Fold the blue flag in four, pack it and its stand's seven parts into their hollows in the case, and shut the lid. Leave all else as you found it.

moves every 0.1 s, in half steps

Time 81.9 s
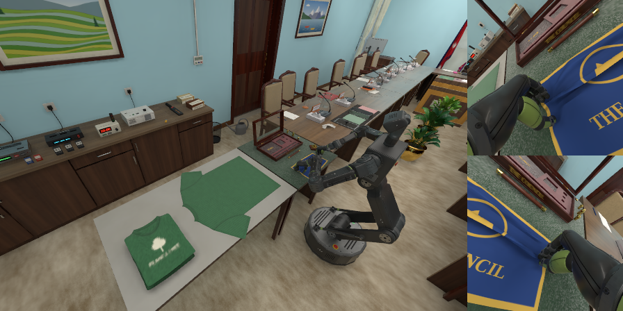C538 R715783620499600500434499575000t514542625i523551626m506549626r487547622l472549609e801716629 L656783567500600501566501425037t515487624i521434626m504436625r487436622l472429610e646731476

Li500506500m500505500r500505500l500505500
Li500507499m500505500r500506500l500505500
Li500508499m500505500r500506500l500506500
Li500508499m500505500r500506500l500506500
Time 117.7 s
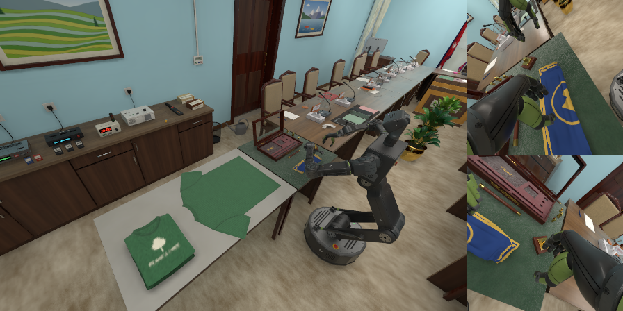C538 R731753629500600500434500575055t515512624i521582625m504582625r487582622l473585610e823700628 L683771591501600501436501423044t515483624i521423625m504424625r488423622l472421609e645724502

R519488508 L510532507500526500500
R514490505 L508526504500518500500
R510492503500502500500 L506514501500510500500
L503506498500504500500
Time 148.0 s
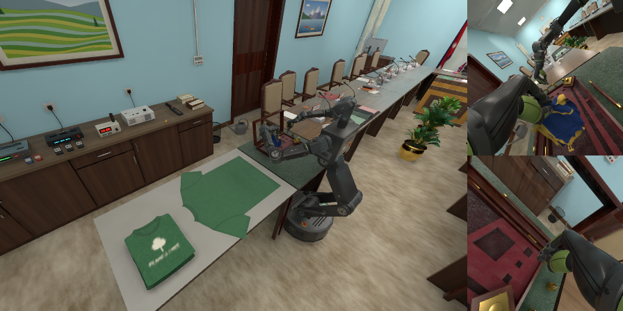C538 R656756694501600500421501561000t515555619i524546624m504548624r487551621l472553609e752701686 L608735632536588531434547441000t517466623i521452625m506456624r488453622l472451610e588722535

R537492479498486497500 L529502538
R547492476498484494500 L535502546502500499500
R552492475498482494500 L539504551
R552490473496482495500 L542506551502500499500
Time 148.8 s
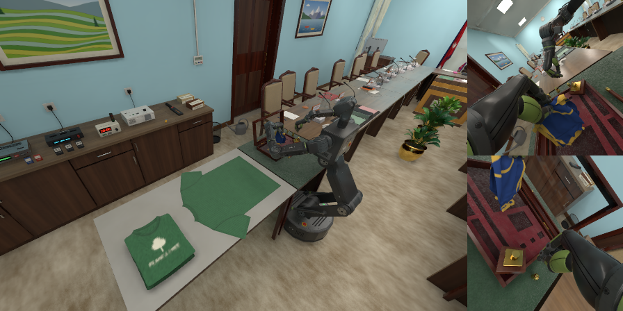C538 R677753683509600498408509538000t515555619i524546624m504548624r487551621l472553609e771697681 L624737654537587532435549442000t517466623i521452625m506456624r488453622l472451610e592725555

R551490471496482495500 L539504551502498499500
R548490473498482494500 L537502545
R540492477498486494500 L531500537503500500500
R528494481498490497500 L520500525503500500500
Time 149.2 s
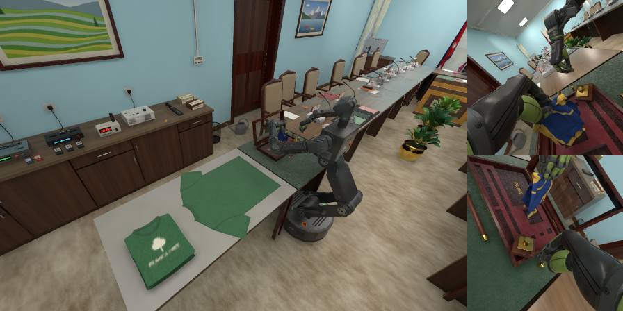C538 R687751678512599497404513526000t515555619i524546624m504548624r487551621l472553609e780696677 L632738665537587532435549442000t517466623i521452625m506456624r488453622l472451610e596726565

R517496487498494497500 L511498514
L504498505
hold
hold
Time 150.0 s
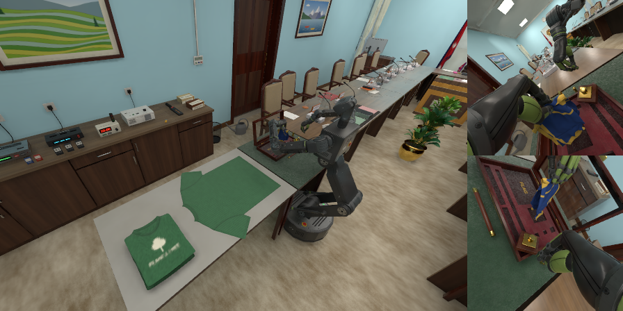C538 R690751676514599496404514523000t515555619i524546624m504548624r487551621l472553609e782695677 L634739667537587533435550443000t517466623i521452625m506456624r488453622l472451610e597726567

hold
hold
hold
hold
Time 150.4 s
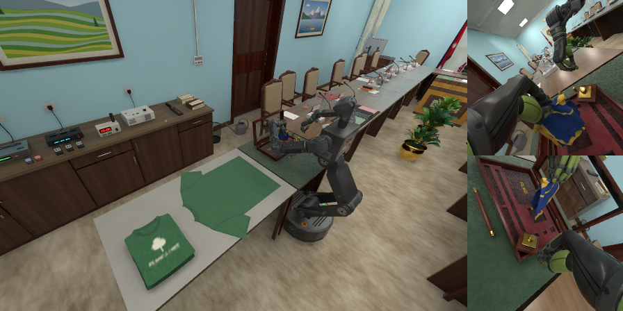C538 R690751676514599496404514523000t515555619i524546624m504548624r487551621l472553609e782695677 L633739667537587533435550443000t517466623i521452625m506456624r488453622l472451610e597726566

hold
hold
hold
hold
hold
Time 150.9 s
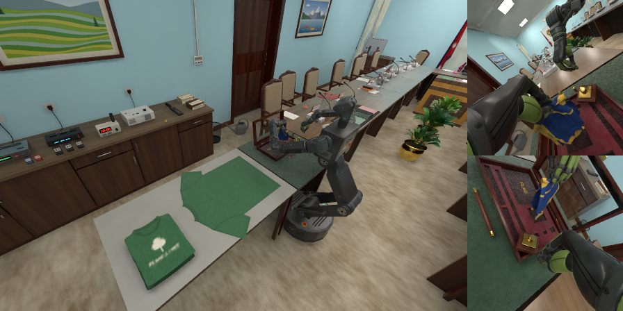C538 R690751676514599496404514523000t515555619i524546624m504548624r487551621l472553609e782695677 L633739667537587533435550443000t517466623i521452625m506456624r488453622l472451610e597726566

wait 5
L499500496
L499506496502500499500
L498516494503500498500
L495524494502500496500
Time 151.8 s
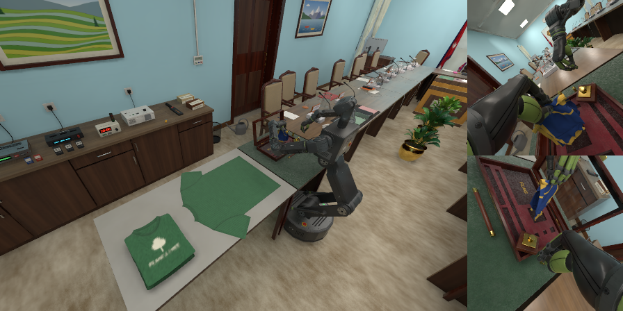C538 R690751676514599496404514523000t515555619i524546624m504548624r487551621l472553609e782695677 L633740666538586534436551443000t517466623i521452625m506456624r488453622l472451610e597727566

L493530490502500496500
L493534488503500498500
L488536484503500498500e502518483
L482532483505500496500e502516483
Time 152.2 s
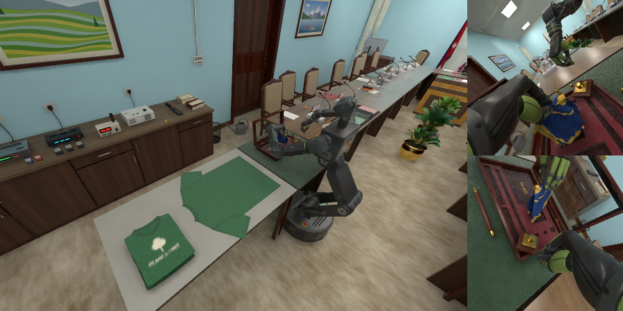C538 R690751676514599496404514523000t515555619i524546624m504548624r487551621l472553609e782695677 L631748664540584535437554444000t517466623i521452625m506456624r488453622l472451610e598732563

L480528480
L480524477502500496500
L477522477
L475522477502500499500
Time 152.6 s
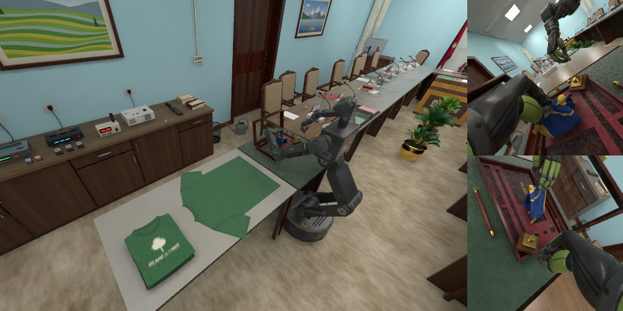C538 R690751676514599496404514523000t515555619i524546624m504548624r487551621l472553609e782695677 L627754660543583537438556445000t517466623i521452625m506456624r488453622l472451610e599735558

L473518475502500499500
L473518475
L475516477502500499500
L473516475
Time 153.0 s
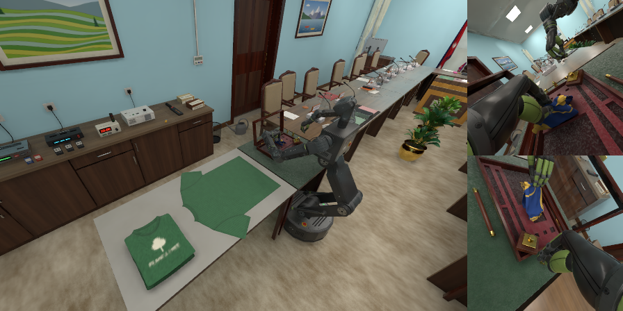C538 R690751676514599496404514523000t515555619i524546624m504548624r487551621l472553609e782695677 L621758656543582538439557446000t517466623i521452625m506456624r488453622l472451610e599737554

L475518474
L476518475
L476518475498500501500
L476516475497500502500
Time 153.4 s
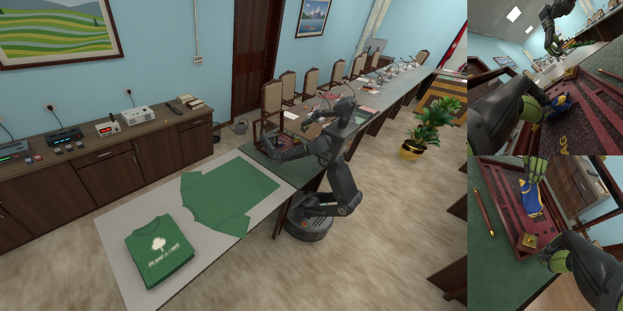C538 R690751676514599496404514523000t515555619i524546624m504548624r487551621l472553609e782695677 L615763651543582538439557445000t517466623i521452625m506456624r488453622l472451610e598738550

L476516475
L476516475500500503500e493494488
L475516477498500504500
L475514477496500505500
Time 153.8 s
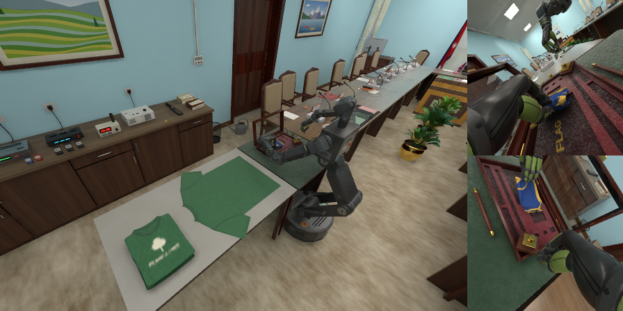C538 R689751676514599497404514523000t515555619i524546624m504548624r487551621l472553609e782695677 L610767646541584536438555444000t517466623i521452625m506456624r488453622l472451610e597737547

R500498497 L476514475
L472514474497500502500
L472512474495500504500
L476512475495500506500
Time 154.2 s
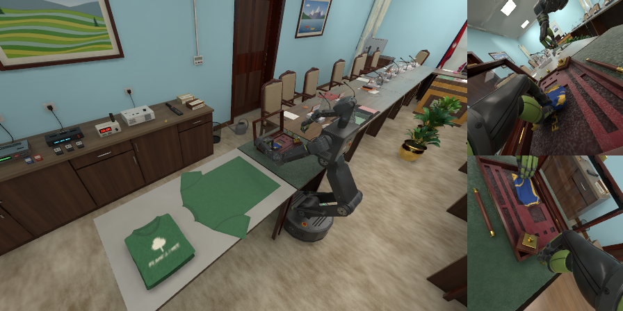C538 R689751676514599496404514523000t515555619i524546624m504548624r487551621l472553609e782695677 L604770640539586534436552443000t517466623i521452625m506456624r488453622l472451610e596737545

L476512475493500508500
L476512475493502508500
L477510477493500508500
L483508481495500506500
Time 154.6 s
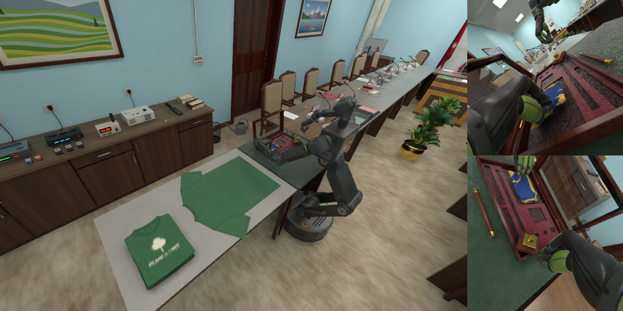C538 R689751676514599497404514523000t515555619i524546624m504548624r487551621l472553609e782695677 L598773635534589530433545441000t517466623i521452625m506456624r488453622l472451610e595735543

L487504487496500505500
L493502490497500502500
L496500495498500501500
hold
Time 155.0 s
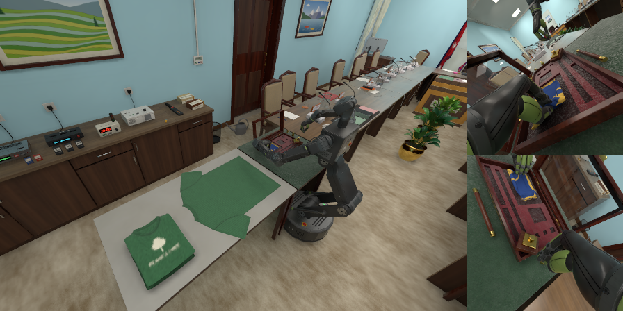C538 R689751676514599497404514523000t515555619i524546624m504548624r487551621l472553609e782695677 L596775633532591528432542440000t517466623i521452625m506456624r488453622l472451610e595734542

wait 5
L502498499
hold
hold
L502498499498500501500
L500500497497500502500
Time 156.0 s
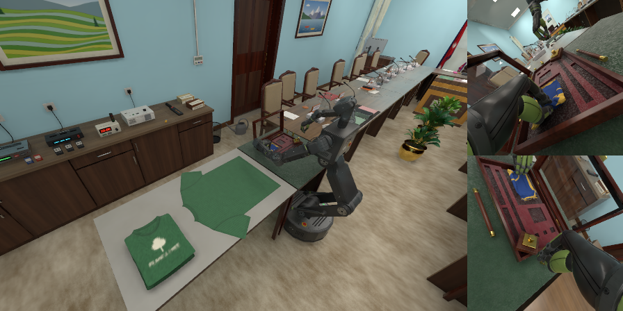C538 R689751676514599497404514523000t515555619i524546624m504548624r487551621l472553609e782695677 L596775634532591527432542440000t517466623i521452625m506456624r488453622l472451610e595734542

L500502497496500505500
L500504497495500509500
L500504497493500510500
L500506497492500509500
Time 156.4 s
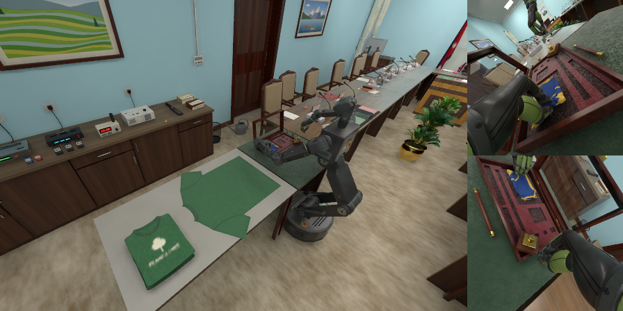C538 R689751676514599497404514523000t515555619i524546624m504548624r487551621l472553609e782695677 L596776633526594523430534438000t517466624i521452625m506456624r488453622l472451610e594733542

L502504499495500506500
L500500500496500505500
hold
L502498499
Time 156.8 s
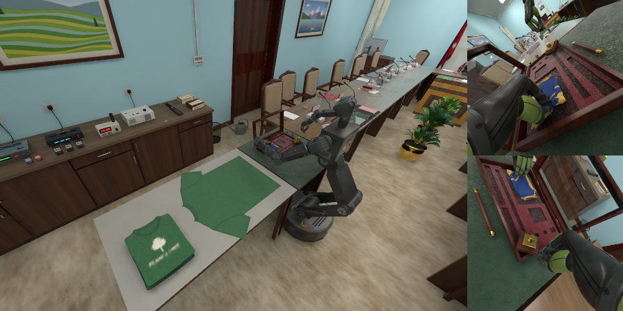C538 R689751676514599497404514523000t515555619i524546624m504548624r487551621l472553609e782695677 L596777633523595520429531437000t517466624i521452625m506456624r488453622l472451610e593732542

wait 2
L500498497
hold
Lt502472487i497516492m499505497r500498500l500498500
Lt500485494i499501498m498495499r499492500l499494500
Lt498501500i500488501m499484502r500485500l499484500
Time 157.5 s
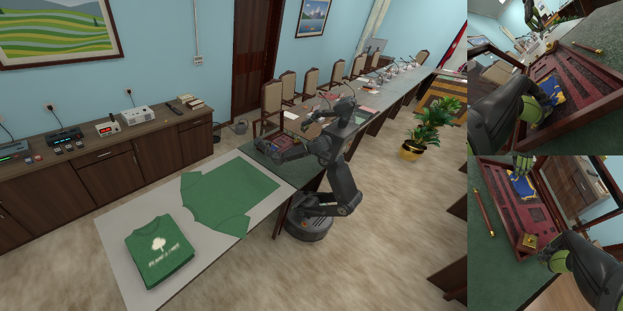C538 R689751676514599497404514523000t515555619i524546624m504548624r487551621l472553609e782695677 L596777633523595520429531437000t517463623i522449625m505453623r487448622l472447610e594733542

Lt498507501i500483500m499481502r500482501l500486500
Lt498512502i499484500m499485501r500489500
Lt499507501i499492500m499492500l501494499
hold
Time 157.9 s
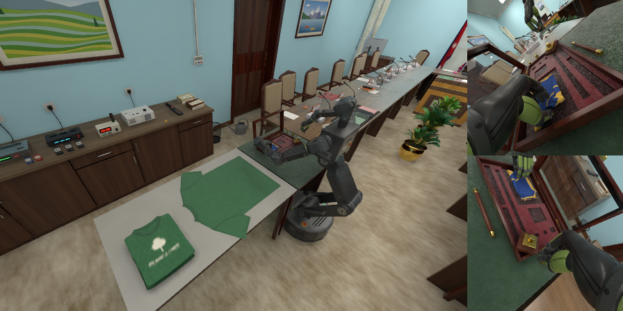C538 R689751676514599497404514523000t515555619i524546624m504548624r487551621l472553609e782695677 L596777633523595520429531437024t515472624i521433625m504435625r487434622l472433609e594733542

Li500501500
L500496497l500499500
L500492497498500501500
L499484498497500502500e490484500
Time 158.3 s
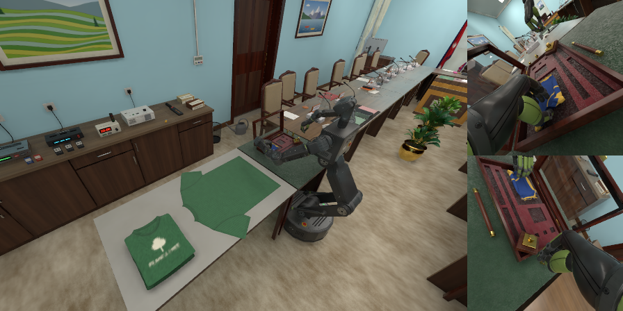C538 R689751676514599497404514523000t515555619i524546624m504548624r487551621l472553609e782695677 L596776633522595519429530437024t515473624i521434625m504434625r487434622l472432609e593732542

L499476498495500506500
L499468498492498509500
L502460499490498510500
L503456500490496510500
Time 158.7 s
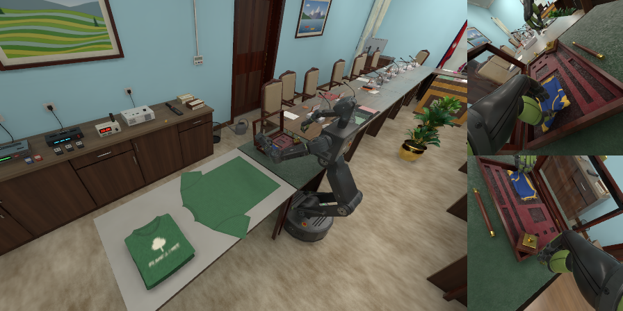C538 R689751676514599497404514523000t515555619i524546624m504548624r487551621l472553609e782695677 L595769633516598514428521434024t514473624i521434625m504434625r487434622l472432609e590727542

L504458502489492511500
L506460505489488511500
L508460507489486511500
L508462507489486511500
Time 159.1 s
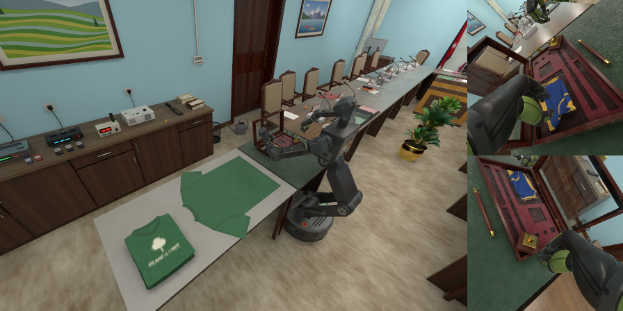C538 R689751676514599497404514523000t515555619i524546624m504548624r487551621l472553609e782695677 L596760634506600506433508426024t514473624i521434625m504434625r487434622l472432609e588722542

L508468507489488511500
L506474505490490507500
L505482504495494504500
L504490502498498504500
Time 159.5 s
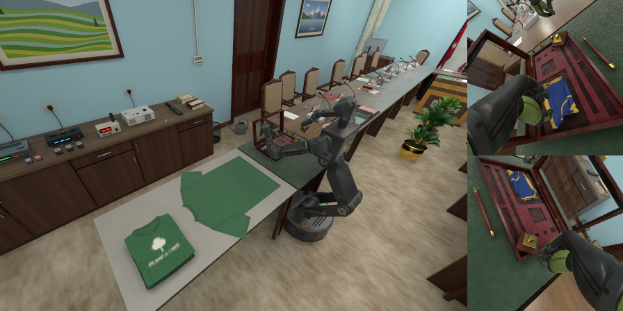C538 R689751676514599496404514523000t515555619i524546624m504548624r487551621l472553609e782695677 L597756635501600500438500422024t514473624i521434625m504434625r487434622l472432609e587718545

hold
L502496499500500500500
hold
L499498498
hold
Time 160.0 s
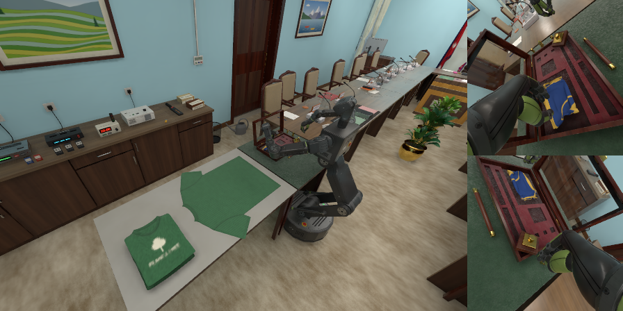C538 R689751676514599497404514523000t515555619i524546624m504548624r487551621l472553609e782695677 L597756635500600500438500422024t514473624i521434625m504434625r487434622l472432609e587718545

L502500499t501512500i500487500m500487500r501489500l500487500
L504502502t501516500i500483500m500483500r501488500l500483500
L505504506500504500500m500487500r500488500
L504508512500508500500r500492500l500495500
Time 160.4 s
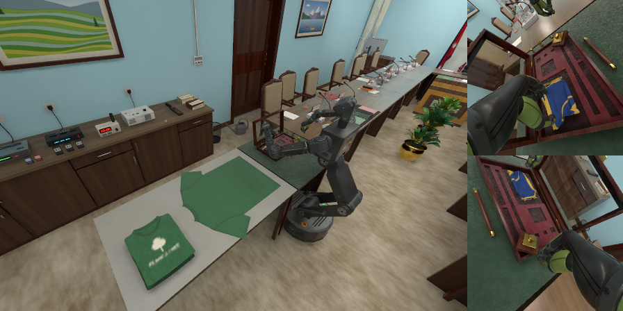C538 R689751676514599497404514523000t515555619i524546624m504548624r487551621l472553609e782695677 L598756636500600500437500423053t515486624i521419625m504419625r488422622l472416609e587718546

L505514516498510501500
L507518520498510501500
L507518520500510503500
L506520518501510502500
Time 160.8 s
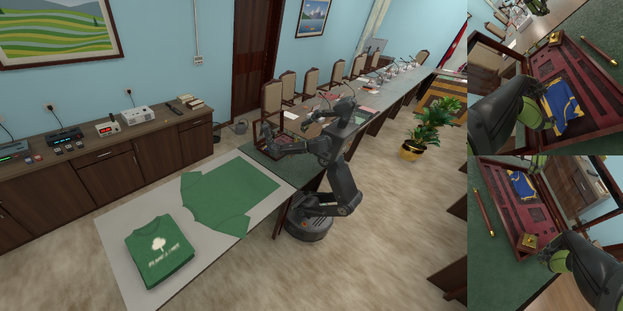C538 R689751676514599497404514523000t515555619i524546624m504548624r487551621l472553609e782695677 L599761641499600499431498428056t515489624i521417625m504418625r488417622l472415609e589719552

L506524518500510500500
L505526516498508501500
L505526514500508503500
L505526509
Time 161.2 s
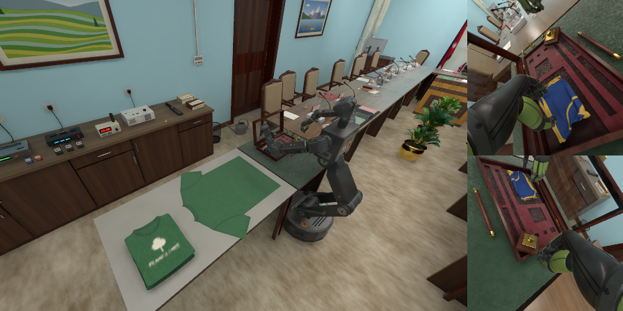C538 R689751676514599497404514523000t515555619i524546624m504548624r487551621l472553609e782695677 L600766645498600498426497433056t515489624i521417625m504418625r488417622l472415609e591721558

L503528508500502500500
L502528503
L503530500
L503530500
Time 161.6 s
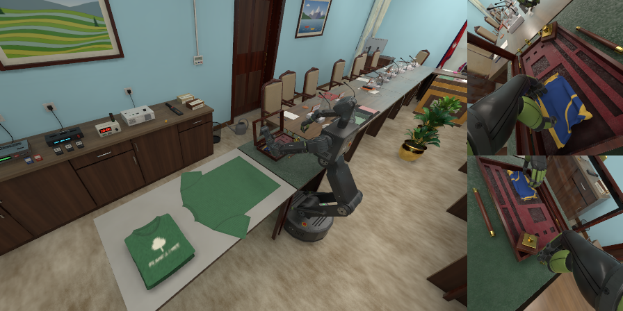C538 R689751676514599497404514523000t515555619i524546624m504548624r487551621l472553609e782695677 L600773646498600498425497433056t515489624i521417625m504418625r488417622l472415609e593724560

L503528500e505506504
L502522499
L500516497
L500512497
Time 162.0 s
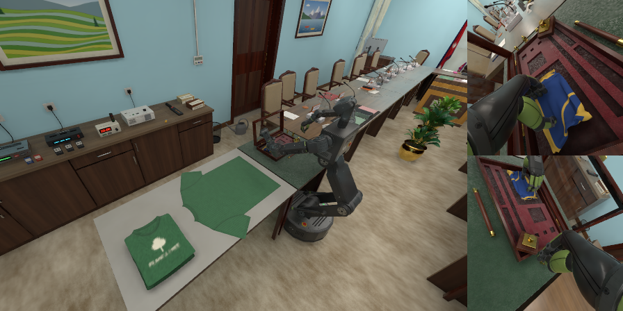C538 R690751676514599496404514523000t515555619i524546624m504548624r487551621l472553609e782695677 L601779646498600498425497433056t515489624i521417625m504418625r488417622l472415609e594726560

L502504499
L502500499
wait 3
Rt503511494
Rt502504498i497499499m500499499r500499500
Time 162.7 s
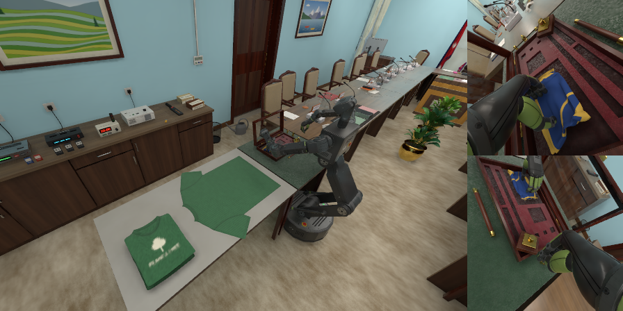C538 R689751676514599496404514523000t515555619i524546624m504548624r487551621l472553609e782695677 L601780647498600498426497433056t515489624i521417625m504418625r488417622l472415609e594726560

Rt501484506i500517505m500511503r502491492l503496497
Rt498460509i501542505m499537505r504483472l508486485
Rt499443507i503551501m499550503r503488455l509483466
Rt499449504i501540498m502543501r500500461l502492461
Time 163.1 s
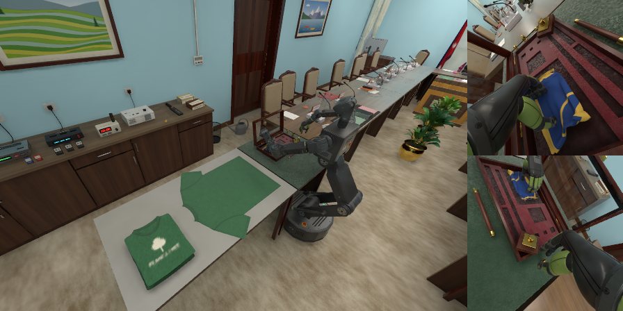C538 R689751676514599496404514523047t513521628i525584629m503582629r491534590l480537591e782695677 L601780647498600498426497433056t515489624i521417625m504418625r488417622l472415609e594726560

Rt502469496i498517497r499505479l499501470
Rt502483496i498510497m503511497r499502493l499504486
Ri499506498r500500498
Rr500502497l500501498
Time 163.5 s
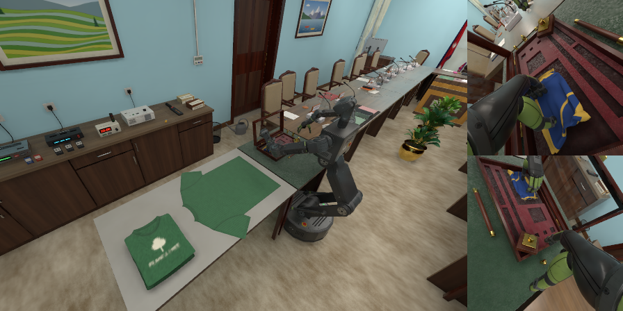C538 R689751676514599497404514523096t515489623i523604625m506605626r490538569l479539561e782695677 L601780647498600498426497433056t515489624i521417625m504418625r488417622l472415609e594726560

Rt500502501i500498501m500499500r500502497
R498498497t500507501i500493501m500495500l500500499 L500492497
R498500497500498500500i500496501 L499484496
R495504496502496499500i500498500m500496500 L499468496
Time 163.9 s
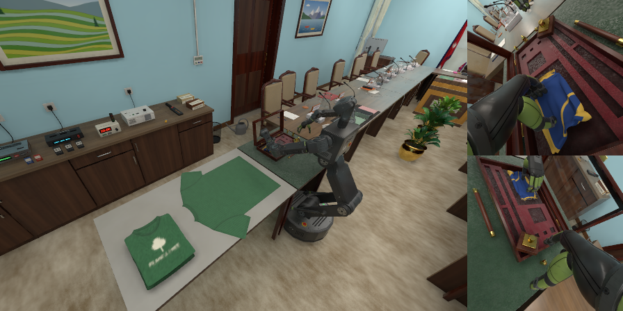C538 R689751676514599497404514523090t515495624i523597627m506602625r490540566l479539560e782695677 L601778646498600498425497433056t515489624i521417625m504418625r488417622l472415609e594726560

R491508495502496499500i500502498m500496500 L499454496
R484512492500494497500i501503498 L501444492502496499500
R477516490500490497500i501504498 L506442485502490499500
R477516490500490497500i501504498 L510450477502482499500
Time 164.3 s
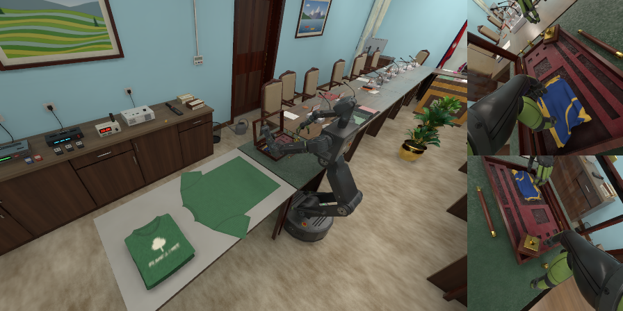C538 R686754675516599498403516518086t515495624i523595627m506598625r490540566l479539560e777697679 L601767645499600499428498431056t515489624i521417625m504418625r488417622l472415609e591722557

R482512493499494498500i500506498 L515466471502474499500
R488508494499496498500t500505501i500507498m500498500r500500499 L518478468500472497500
R490506493502496499500t499500500i500504498m500499500r500501500 L518482468500472497500e488492451
R489506496502496499500t500499500i500503498 L518486468502472499500
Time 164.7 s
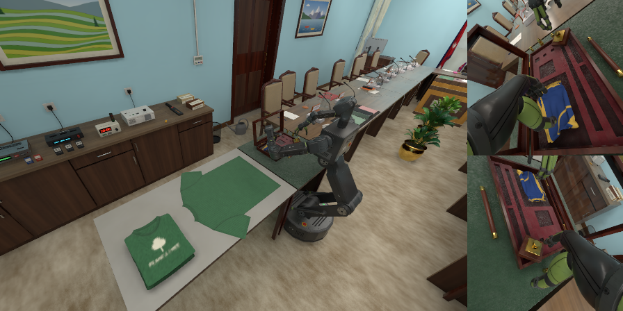C538 R683757674517598498403518514085t515498625i523597627m506597625r490540566l479539560e773698681 L605762639500600499444499417056t515489624i521417625m504418625r488417622l472415609e588721546

R489506496500496500500t500498500m500501500 L517490469502474499500
R488506494499496498500 L517496469502472499500
R490508493499494498500i501504498 L517496469502472499500
R490508493502494499500i501504498r500499500 L517498469500472500500
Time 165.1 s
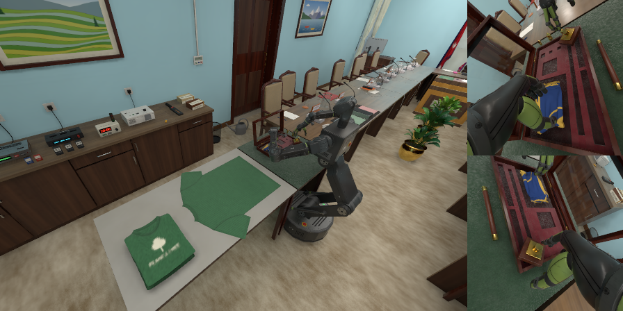C538 R680759673519598498402519510086t515496624i523595627m506598625r490541566l479539560e770699682 L608761632500600501462501407056t515489624i521417625m504418625r488417622l472415609e587720536

R489508496502496499500t500504501i500507498m500498500 L516498472500472500500
R488508494499496498500t500511501i500503499m500495500r500500498l500500498e482498506 L518498474499472498500
R488510494499494498500t500518501i500499500m500491500r500500497 L516498475499472498500
R486508495502494499500t500495499i501505498m500502500r500500499l501500500 L515496473500472500500
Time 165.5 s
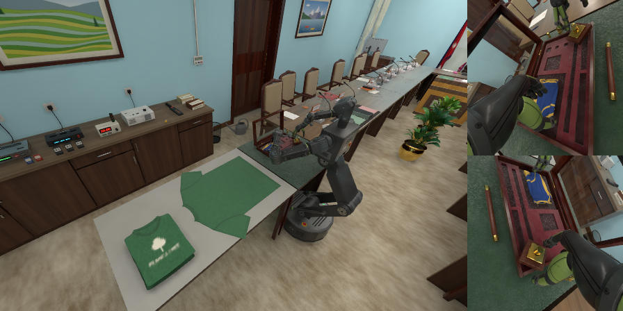C538 R677761673520598499402520506072t515506626i523594628m506593625r490540564l479539558e766699683 L612760627501600500483501401056t515489624i521417625m504418625r488417622l472415609e587720530

R487510493502494499500i501504498r500500502l500500502 L515498473500472500500
R490508493499496498500i500504498r500500502 L516498475500472500500
R490506493499496498500i500503498l500500501 L516500475500472500500
R488506494502496499500t500499500i500504498m500501500 L515498476500472500500
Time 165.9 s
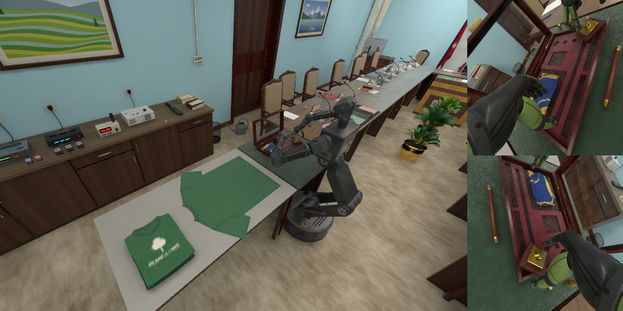C538 R674763671521598499402521503085t515496624i523594628m506597625r490540566l478539560e762700684 L615760621500600501505501400056t515489624i521417625m504418625r488417622l472415609e588721526

R489508496502496499500i501504498 L515498476500472500500
R491508495499496498500i501504498 L514498479500476500500
R492506496500496500500i500504498 L514498482499478498500
R493502498500496500500i500504498 L512498486499484498500
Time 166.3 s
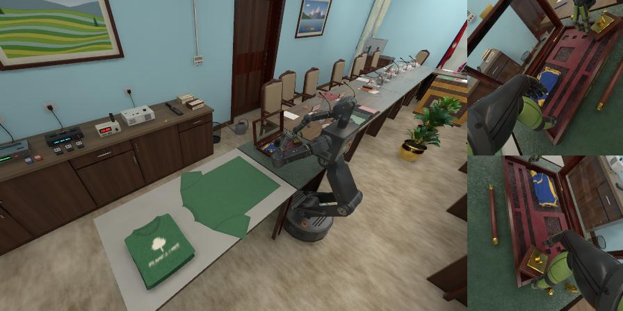C538 R672765671522598500402522500085t515496625i523594628m506598625r490540566l479539560e759701685 L618760617501600501524501403056t515489624i521417625m504418625r488417622l472415609e589723524

R496500498i500504498 L508498491498490501500
Ri501504498 L504500495
Ri501504498 L502500496500498500500
Ri500504498
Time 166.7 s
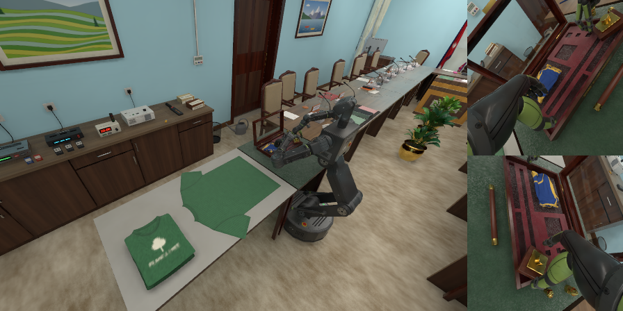C538 R671766671522597500403522498085t515496625i524593628m506598625r490540566l479539560e758701685 L619761615500600500529500404056t515489624i521417625m504418625r488417622l472415609e589724525

Ri500505498
Ri500505498
Ri501505498
Ri501504498
Ri500504498
Ri500504498
Ri500504498
Ri500504498
Ri500504498
R502500499i501504498
R503502500i501505498
